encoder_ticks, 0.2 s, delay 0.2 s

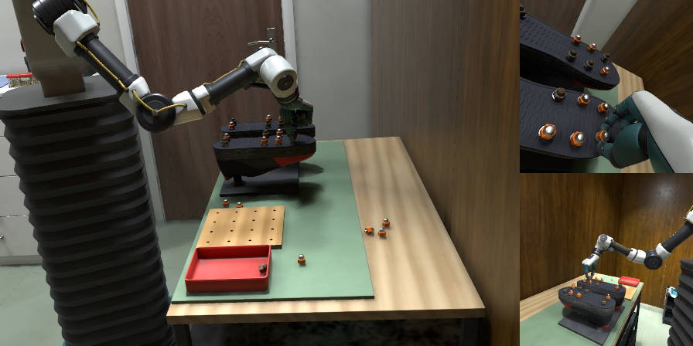R joints 29 21 84 47 -88 -45, 542 -293 964, -1 0 -100, 67 74 -1, 3, tips 11 34 124, 18 60 125, 7 44 65, -10 41 58, -21 40 53. Torso joints 460. Base. Camera 62 -1596 1439, 26 89 -38, 95 -31 -9
2377,2285,2999,2584,1049,1535,3,11,34,124,18,60,125,7,44,65,-10,41,58,-21,40,53,460,0,0,2048

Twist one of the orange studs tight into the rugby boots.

2286,2207,3124,2276,1151,1948,0,20,65,110,21,33,111,7,45,63,-11,42,56,-21,41,52,460,0,0,2048
